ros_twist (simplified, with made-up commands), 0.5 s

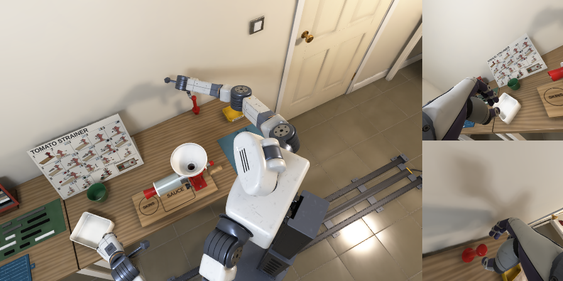R 702 -464 1003, 0 0 -100, 22 -98 0, 50, tips 15 14 125, 24 79 125, 6 79 125, -10 41 66, -22 39 60. L 480 399 1121, 37 -8 -93, -91 19 -37, 8, tips 15 -35 125, 24 -58 125, 7 -58 125, -10 -40 66, -22 -39 60. Base. Camera -38 341 2270, 32 -40 -86, -85 -53 -7

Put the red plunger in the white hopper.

right_twist: {linear: {x: 0.001, y: 0.001, z: -0.038}, angular: {x: 0.00, y: 0.00, z: 0.00}}
right_gripper: {position: 0.050}
right_thumb: {thumb_x: 0.000, thumb_y: 0.000, thumb_z: 0.000}
right_index: {index_x: 0.000, index_y: 0.000, index_z: 0.000}
right_middle: {middle_x: 0.000, middle_y: 0.000, middle_z: 0.000}
right_ring: {ring_x: 0.000, ring_y: 0.000, ring_z: 0.000}
right_little: {little_x: 0.000, little_y: 0.000, little_z: 0.000}
left_twist: {linear: {x: 0.000, y: 0.000, z: 0.000}, angular: {x: 0.00, y: 0.00, z: 0.00}}
left_gripper: {position: 0.009}
left_thumb: {thumb_x: 0.000, thumb_y: 0.000, thumb_z: 0.000}
left_index: {index_x: 0.000, index_y: 0.000, index_z: 0.000}
left_middle: {middle_x: 0.000, middle_y: 0.000, middle_z: 0.000}
left_ring: {ring_x: 0.000, ring_y: 0.000, ring_z: 0.000}
left_little: {little_x: 0.000, little_y: 0.000, little_z: 0.000}
cmd_vel: {linear: {x: 0.000, y: 0.000}, angular: {z: 0.000}}
